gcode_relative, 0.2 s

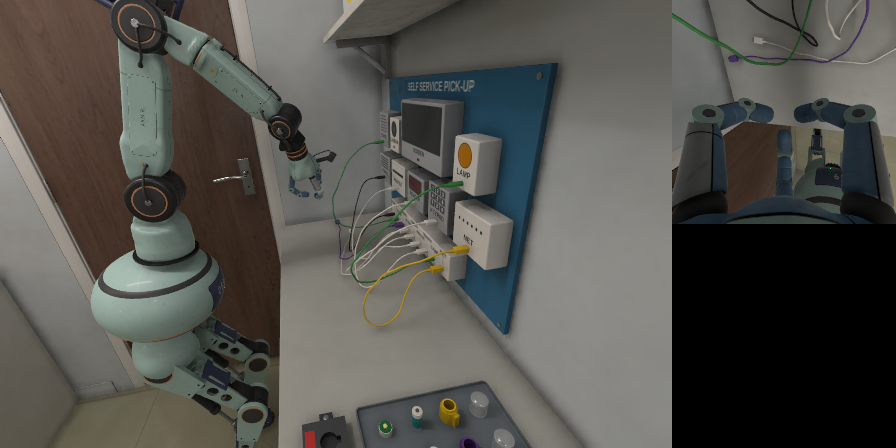R 381 87 227, 22 32 -92, -57 -72 -39, 26, tips 0 -21 132, 18 10 133, -18 11 133. Base. Camera 320 -836 539, 12 90 -42, 98 -17 -9

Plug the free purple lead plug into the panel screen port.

G91 G1 X-13.8 Y34.9 Z-21.0 A0.1 B2.1 C6.5 S26.2
